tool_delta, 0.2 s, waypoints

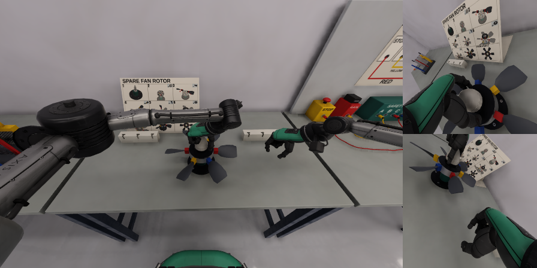R 299 434 350, 0 100 -1, -71 1 70, 20, tips 15 23 124, 16 71 126, 6 44 74, -10 40 66, -21 39 60. L 1 403 370, 1 100 0, 81 -1 -58, 66, tips 15 -6 124, 24 -87 126, 6 -87 125, -10 -40 66, -21 -40 59. Base. Head 0 39. Camera 536, 0 69 73, 100 0 0

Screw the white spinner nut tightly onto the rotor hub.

R500500500t500500499i500500499m500500500r500500500l500500500 L500500500500500500492t500495500i500503500m500505500r500500499l499500500 B500500500
